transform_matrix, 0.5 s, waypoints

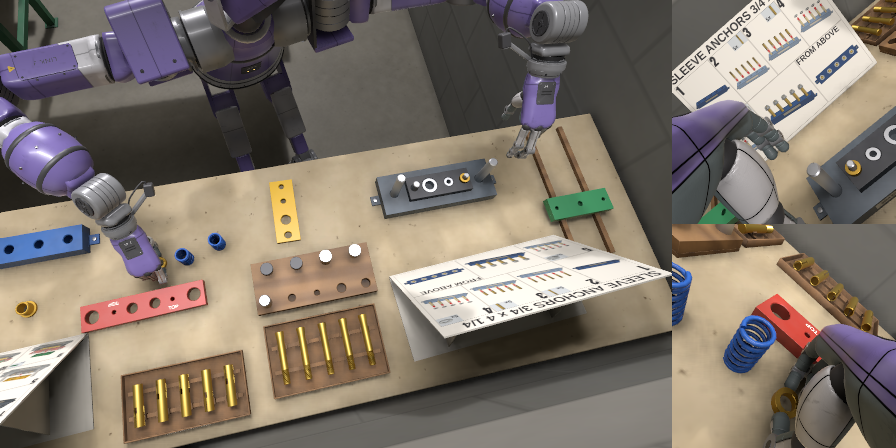R 420 -371 -4, 0 0 -100, 100 0 0, 14, tips 18 26 107, 18 66 108, 6 44 74, -10 40 66. L 505 431 183, 0 0 -100, -94 34 0, 75, tips 14 -2 125, 23 -92 126, 7 -92 126, -10 -40 66. Base. Camera 748 -120 920, -27 16 -95, 41 91 4
right matrix: 0.000 1.000 0.002 0.420 1.000 0.000 0.000 -0.371 0.000 0.002 -1.000 -0.004; gripper: 0.014; thumb: 0.018 0.026 0.107; index: 0.018 0.066 0.108; middle: 0.006 0.044 0.074; ring: -0.010 0.040 0.066
left matrix: -0.341 -0.940 0.000 0.505 -0.940 0.341 -0.003 0.431 0.003 -0.001 -1.000 0.183; gripper: 0.075; thumb: 0.014 -0.002 0.125; index: 0.023 -0.092 0.126; middle: 0.007 -0.092 0.126; ring: -0.010 -0.040 0.066
base: 0.000 0.000 0.000

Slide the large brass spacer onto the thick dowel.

right matrix: 0.000 1.000 0.001 0.420 1.000 0.000 0.000 -0.371 0.000 0.001 -1.000 0.008; gripper: 0.009; thumb: 0.018 0.029 0.105; index: 0.018 0.062 0.106; middle: 0.006 0.044 0.069; ring: -0.010 0.040 0.061
left matrix: -0.341 -0.940 0.000 0.506 -0.940 0.341 -0.003 0.431 0.003 -0.001 -1.000 0.183; thumb: 0.015 -0.002 0.125; ring: -0.010 -0.040 0.065
